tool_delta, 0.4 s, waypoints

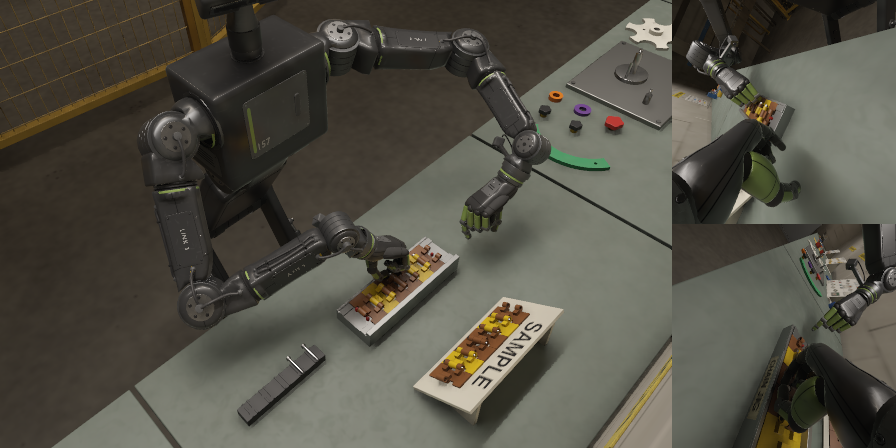R 92 1032 751, 19 95 -23, 77 0 64, 0, tips 18 39 106, 19 52 108, 7 44 74, -10 40 66, -21 39 59. L 311 1016 865, 8 97 -25, 95 0 32, 32, tips 15 -14 124, 15 -79 125, 7 -43 74, -10 -40 66, -21 -40 59. Base. Camera 1066, -2 75 66, 100 3 0

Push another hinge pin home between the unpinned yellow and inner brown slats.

R502500496500500500501t500505497i501495497m500500499r500500499l500500498 L500500500500500500501t500500500i500499500m500500500r500500500l500500500 B500500500
